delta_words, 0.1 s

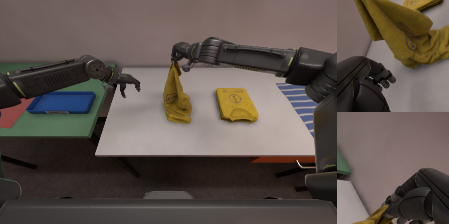R 27 338 515, -27 88 38, -52 -47 71, 0, tips 12 38 105, 19 45 106, 3 42 105, -11 39 103, -24 39 92. L -174 452 434, 0 100 0, -79 0 -61, 59, tips 13 -4 105, 18 -75 106, 3 -76 105, -10 -76 102, -24 -78 90. Base. Head 0 54. Camera 1453, 0 82 58, 100 0 0

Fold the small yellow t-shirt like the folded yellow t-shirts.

R right 4 up 44 near 14 tipaway 4 cw 1 tipleft 3t509546465i495471483m502487491r500500500l500500500 L open 1t500500500i500499500m500500500r500500500 B500500500
